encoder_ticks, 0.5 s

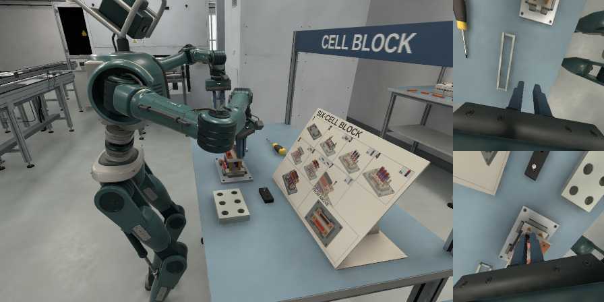R joints 77 44 -82 114 -99 93 -62, 407 -156 98, 0 0 -100, -75 -66 0, 8. L joints 106 47 -96 120 -77 90 -17, 375 160 202, 0 0 -100, -100 0 0, 20. Torso joints 430. Base. Camera 208 -949 484, 16 89 -42, 98 -18 -1
2921,2546,1120,3344,918,3108,1345,8,3257,2580,958,3417,1168,3069,1855,20,430,0,0,2048

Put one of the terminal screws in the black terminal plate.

2891,2547,1149,3354,906,3126,2097,0,3256,2580,958,3417,1168,3068,1855,20,430,0,0,2048
